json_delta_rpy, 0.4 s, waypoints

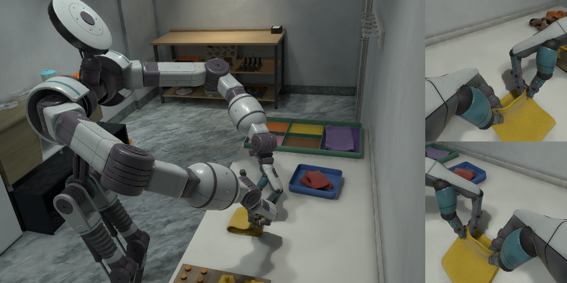R 694 -116 66, -41 36 -84, 91 24 -34, 0, tips 23 44 154, 31 64 155, 6 60 154. L 704 -18 67, -46 -28 -84, -85 39 34, 0, tips 22 -43 155, 30 -64 155, 5 -63 155. Base. Camera 842 -1306 1024, -21 87 -45, 98 20 -7

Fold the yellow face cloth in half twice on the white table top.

{"right": {"position": {"x": 7.9, "y": -2.3, "z": 18.8}, "rotation": {"roll": -0.3, "pitch": -4.0, "yaw": 0.4}, "thumb": {"thumb_x": 2.3, "thumb_y": 36.1, "thumb_z": -14.8}, "index": {"index_x": -3.4, "index_y": -23.7, "index_z": -11.3}, "middle": {"middle_x": 0.9, "middle_y": -8.2, "middle_z": -4.2}}, "left": {"position": {"x": 8.4, "y": 0.4, "z": 18.5}, "rotation": {"roll": -0.5, "pitch": -4.0, "yaw": 0.0}, "thumb": {"thumb_x": 3.4, "thumb_y": -38.5, "thumb_z": -15.9}, "index": {"index_x": -0.9, "index_y": 21.0, "index_z": -9.9}, "middle": {"middle_x": 1.7, "middle_y": 11.9, "middle_z": -6.0}}, "base": {"forward": 0.1, "left": -0.1, "turn_left": 0.0}}
